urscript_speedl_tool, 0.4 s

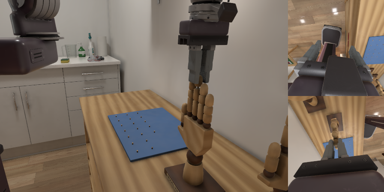R 127 97 437, -1 100 1, -95 -1 -32, 16. L -470 118 867, 0 100 0, 100 0 8, 94. Base. Camera 394, 0 31 95, 100 0 0

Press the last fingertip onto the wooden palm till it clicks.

speedl(in_tool([-0.001, 0.001, 0.011, 0.00, 0.00, 0.00]), a=5) # right
rq_move(254) # right
speedl(in_tool([0.000, 0.000, 0.000, 0.00, 0.00, 0.00]), a=5) # left
rq_move(0) # left
set_base([0.000, 0.000, 0.000])
